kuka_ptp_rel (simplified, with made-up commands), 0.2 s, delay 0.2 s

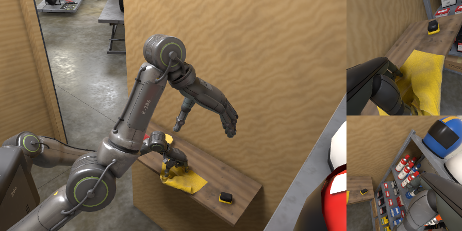R joints 123 10 33 14 -115 24, 710 13 630, 0 0 -100, 100 0 0, 114, tips 18 -13 147, 25 124 148, 5 125 149, -15 125 145, -33 123 122. L joints 36 30 98 20 -100 25, 718 396 21, -6 -3 -100, -96 -26 6, 63, tips 18 -3 149, 17 -117 150, 7 -52 85, -12 -48 75, -25 -47 68. Torso joints 914. Camera 550 -547 1081, 11 80 -59, 99 -10 6

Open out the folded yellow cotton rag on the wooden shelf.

R: PTP_REL {A1 0.01, A2 0.01, A3 -0.15, A4 0.00, A5 0.12, A6 -0.04}
L: PTP_REL {A1 -0.81, A2 -0.52, A3 2.17, A4 0.12, A5 -0.88, A6 1.10}
L: GRIP(72.8)
L: SET_thumb({thumb_x 0.1, thumb_y 7.7, thumb_z -0.7})
L: SET_index({index_x 0.1, index_y -5.0, index_z -1.8})
L: SET_middle({middle_x 0.0, middle_y 0.0, middle_z 7.8})
L: SET_ring({ring_x 0.1, ring_y -1.0, ring_z 5.3})
L: SET_little({little_x -0.1, little_y -0.7, little_z 3.1})
